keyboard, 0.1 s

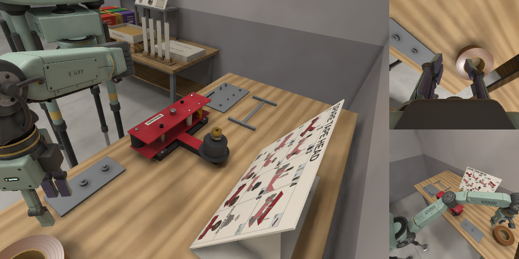R -251 380 247, 0 100 0, 14 0 -99, 50. Base. Camera 522, 3 61 79, 100 -5 0

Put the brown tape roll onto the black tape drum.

> a11 f10 s7
